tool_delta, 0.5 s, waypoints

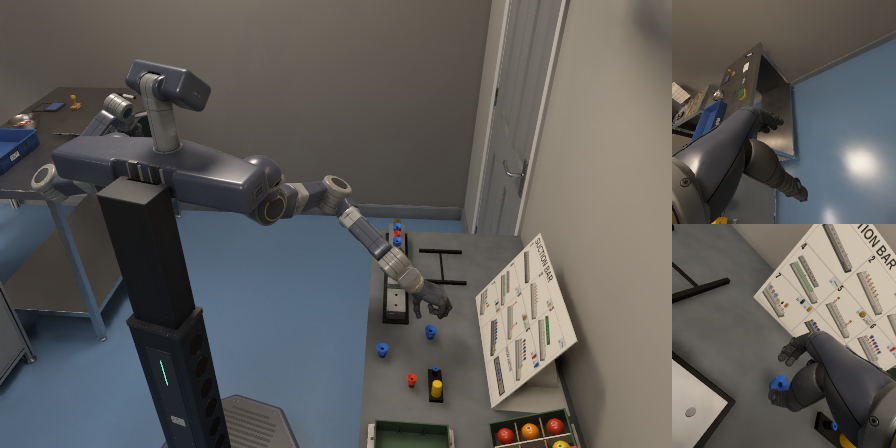R 249 1101 1148, 0 100 0, 100 0 7, 45, tips 15 17 125, 24 76 125, 6 77 125, -10 40 66, -21 39 60. L -701 838 1704, 0 100 0, 25 0 -97, 96, tips 15 12 123, 21 -106 124, 4 -106 125, -13 -107 122, -28 -104 102. Base. Camera 2023, -1 56 83, 100 2 0

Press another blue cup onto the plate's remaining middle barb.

R475501517500500500499t500500500i500500500m500500500r500500500l500500500 L500500500 B500500500
